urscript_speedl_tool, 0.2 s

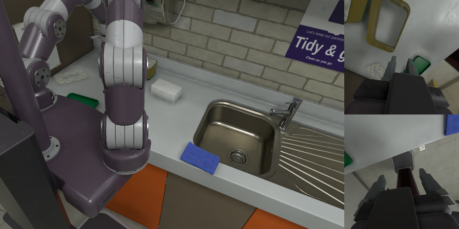R -101 626 701, 0 100 0, 85 0 -52, 94. L -252 648 1077, -1 100 -1, 6 -1 -100, 30. Base. Camera 833, 7 67 74, 99 -11 0

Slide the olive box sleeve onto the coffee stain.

speedl(in_tool([0.000, 0.000, 0.000, 0.00, 0.00, 0.00]), a=5) # right
rq_move(0) # right
speedl(in_tool([0.148, -0.043, 0.134, -0.03, 0.01, 0.62]), a=5) # left
rq_move(173) # left
set_base([0.000, 0.000, 0.00])
